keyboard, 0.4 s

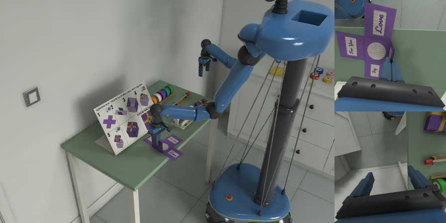R 286 1213 2257, 0 100 0, -56 0 -83, 94. L -49 1283 1530, 0 100 0, -70 0 -71, 5. Base. Camera 1356, 1 57 82, 100 -1 0

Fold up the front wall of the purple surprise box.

L> a7 w8 e12 x5
